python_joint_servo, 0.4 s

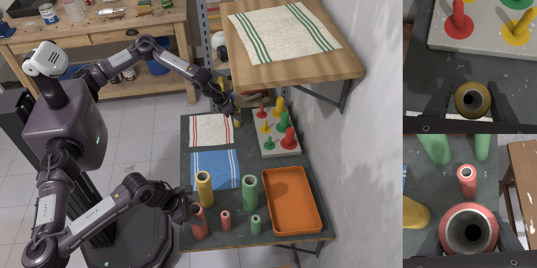R joints 95 86 -89 124 -66 -15 -60, 498 -337 135, 56 5 -83, 9 -100 0, 54. L joints 103 29 -121 74 -45 -7 -43, 715 198 61, 55 -1 -83, 0 -100 1, 45. Torso joints 643. Base. Camera 587 -892 1114, -4 69 -72, 99 -6 -12
right.servo_j([1.661, 1.509, -1.548, 2.167, -1.148, -0.255, -1.053])
right.gripper.move(0.054)
left.servo_j([1.796, 0.513, -2.117, 1.289, -0.787, -0.119, -0.749])
left.gripper.move(0.045)
torso.move(0.643)
base.move(0.000, 0.000, 0.000)

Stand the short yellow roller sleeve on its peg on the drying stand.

right.servo_j([1.661, 1.509, -1.548, 2.166, -1.149, -0.253, -1.052])
right.gripper.move(0.048)
left.servo_j([1.796, 0.511, -2.118, 1.288, -0.790, -0.119, -0.749])
left.gripper.move(0.033)
